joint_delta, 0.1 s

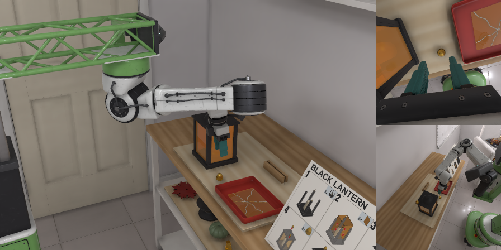R joints 50 100 -108 123 -99 66 85, 698 43 149, 14 2 -99, -18 -98 -5, 42. Torso joints 440. Base. Camera -63 -1167 949, 41 80 -44, 89 -46 -1

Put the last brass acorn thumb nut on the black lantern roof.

R470451443430522498389500 B500500500
